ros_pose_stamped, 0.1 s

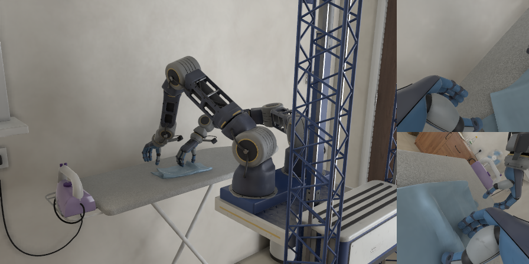R 764 -6 896, 5 9 -99, 0 100 9, 45, tips 12 9 104, 18 67 105, 3 67 105, -11 68 102. L 798 159 937, 10 1 -99, -99 -8 -10, 41, tips 13 -13 105, 17 -66 106, 3 -66 105, -10 -66 102. Camera -620 1012 1498, 76 -60 -25, -62 -79 0
right_pose: {position: {x: 0.7645, y: -0.0059, z: 0.8955}, orientation: {x: 0.000, y: 0.999, z: 0.043, w: 0.026}}
right_gripper: {position: 0.0454}
right_thumb: {thumb_x: 0.0123, thumb_y: 0.0093, thumb_z: 0.1042}
right_index: {index_x: 0.0177, index_y: 0.0675, index_z: 0.1050}
right_middle: {middle_x: 0.0032, middle_y: 0.0671, middle_z: 0.1049}
right_ring: {ring_x: -0.0109, ring_y: 0.0679, ring_z: 0.1022}
left_pose: {position: {x: 0.7977, y: 0.1595, z: 0.9370}, orientation: {x: -0.734, y: 0.677, z: -0.035, w: 0.038}}
left_gripper: {position: 0.0407}
left_thumb: {thumb_x: 0.0125, thumb_y: -0.0128, thumb_z: 0.1045}
left_index: {index_x: 0.0174, index_y: -0.0660, index_z: 0.1055}
left_middle: {middle_x: 0.0032, middle_y: -0.0662, middle_z: 0.1054}
left_ring: {ring_x: -0.0104, ring_y: -0.0663, ring_z: 0.1022}

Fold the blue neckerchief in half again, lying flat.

right_pose: {position: {x: 0.7643, y: -0.0066, z: 0.8938}, orientation: {x: 0.000, y: 0.999, z: 0.044, w: 0.026}}
right_gripper: {position: 0.0482}
right_thumb: {thumb_x: 0.0133, thumb_y: 0.0069, thumb_z: 0.1051}
right_middle: {middle_x: 0.0032, middle_y: 0.0673, middle_z: 0.1050}
right_ring: {ring_x: -0.0108, ring_y: 0.0681, ring_z: 0.1022}
left_pose: {position: {x: 0.8049, y: 0.1455, z: 0.9230}, orientation: {x: -0.734, y: 0.677, z: -0.035, w: 0.039}}
left_gripper: {position: 0.0466}
left_thumb: {thumb_x: 0.0126, thumb_y: -0.0097, thumb_z: 0.1045}
left_index: {index_x: 0.0173, index_y: -0.0689, index_z: 0.1055}
left_middle: {middle_x: 0.0032, middle_y: -0.0691, middle_z: 0.1053}
left_ring: {ring_x: -0.0104, ring_y: -0.0692, ring_z: 0.1022}
